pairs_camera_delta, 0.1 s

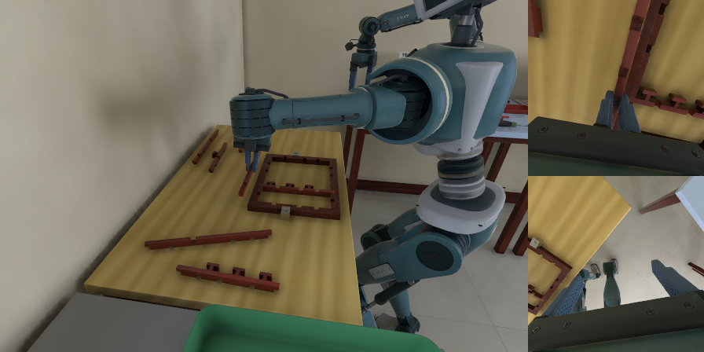R 376 -356 1211, 0 87 50, 71 -35 61, 110. L -40 -28 997, -6 86 51, 98 13 -11, 11. Base. Camera 548, 0 -86 -50

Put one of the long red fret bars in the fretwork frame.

R: position x=+0 y=+0 z=+0 | L: position x=+38 y=-4 z=+7 rotation rx=-0.5 ry=+0.8 rz=-1.3 grip=-11 | base forward=+0 left=+0 turn_left=+0.0
